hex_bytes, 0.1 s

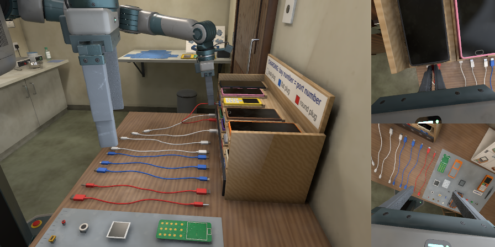R -124 163 346, 0 100 0, 18 0 -98, 128. L 101 323 838, 15 99 -1, -8 0 -100, 8. Camera 416, 0 45 89, 100 0 0

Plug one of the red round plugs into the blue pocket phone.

800800800800800800000806805804800800800FFF
